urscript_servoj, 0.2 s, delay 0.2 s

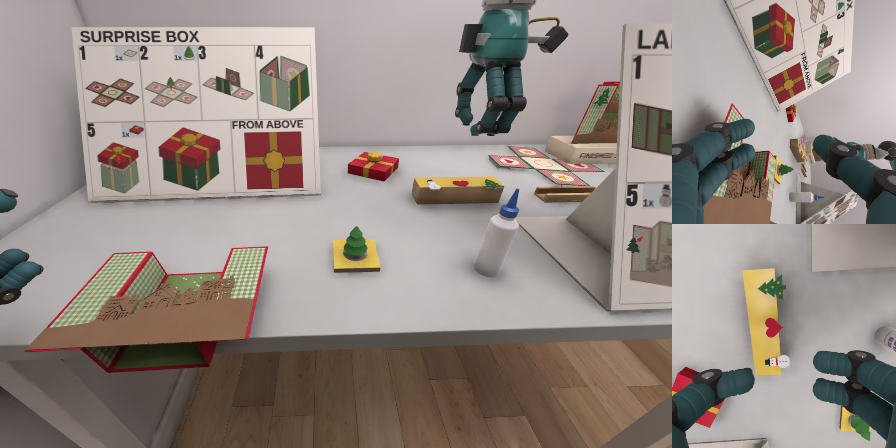R joints 109 73 -124 82 119 -62 -141, 504 -407 134, 0 0 -100, -93 38 0, 42, tips 0 -30 129, 12 29 131, -12 29 130. L joints 8 23 0 114 77 -51 117, 469 140 119, 62 -76 -20, -7 -31 95, 48, tips 0 33 146, 12 -32 147, -12 -32 147. Torso joints 483. Base. Head -24 34. Camera 189 -36 258, 76 -34 -56, -41 -91 0
servoj([1.9092, 1.2674, -2.1581, 1.4233, 2.0738, -1.0774, -2.4677]) # right
rq_move(170) # right
set_thumb([0.000, -0.030, 0.129]) # right
set_index([0.012, 0.029, 0.131]) # right
set_middle([-0.012, 0.029, 0.130]) # right
servoj([0.1414, 0.3932, 0.0037, 1.9900, 1.3374, -0.8913, 2.0379]) # left
rq_move(158) # left
set_thumb([0.000, 0.033, 0.146]) # left
set_index([0.012, -0.032, 0.147]) # left
set_middle([-0.012, -0.032, 0.147]) # left
set_torso([0.483])
set_base([0.000, 0.000, 0.0000])
set_head([-0.4190, 0.5949])

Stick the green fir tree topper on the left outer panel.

set_middle([-0.012, 0.029, 0.131]) # right
servoj([0.1469, 0.4014, 0.0370, 1.8741, 1.4226, -0.9333, 2.1223]) # left
set_middle([-0.012, -0.031, 0.147]) # left
set_base([0.000, 0.000, 0.0001])
